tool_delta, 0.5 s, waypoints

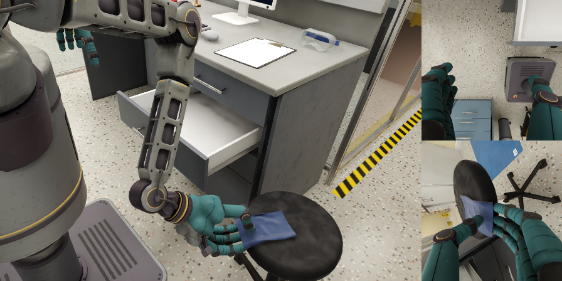R 134 771 548, 75 64 17, -63 77 -14, 27, tips 0 -39 232, 37 16 235, 0 16 235, -37 16 235. L -507 444 1163, 0 100 0, 67 0 -74, 202, tips 0 120 232, 37 -117 234, 0 -117 234, -37 -117 234. Camera 1324, 3 60 80, 100 -6 0

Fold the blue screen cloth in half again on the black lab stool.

R499500497485500500489t500501500i500490500m500490499r500490499 L500500500500500500500
